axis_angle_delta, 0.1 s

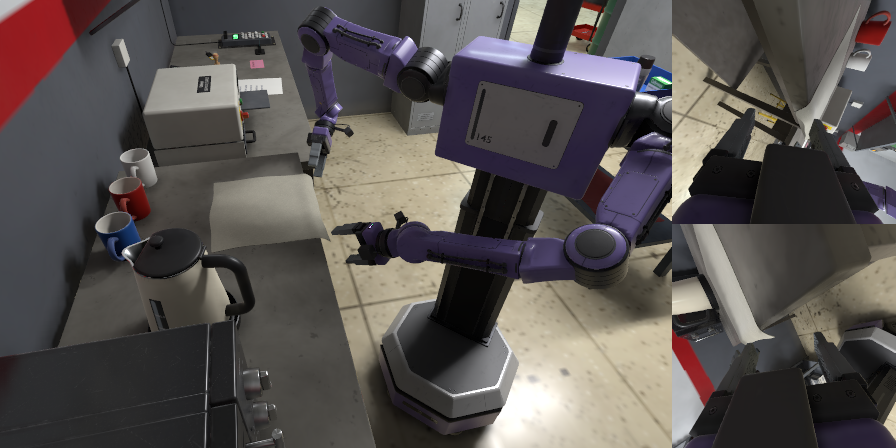R 95 -551 895, 77 27 -58, -54 -19 -82, 81. L 341 -285 893, 0 -86 -50, 0 -50 86, 79. Camera 977 100 1613, -63 -41 -66, -55 84 0

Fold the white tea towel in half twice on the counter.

right position: 1.1 0.5 0.4; rotation: 0.46 0.89 0.01 0.1
left position: 0.0 -1.4 0.4
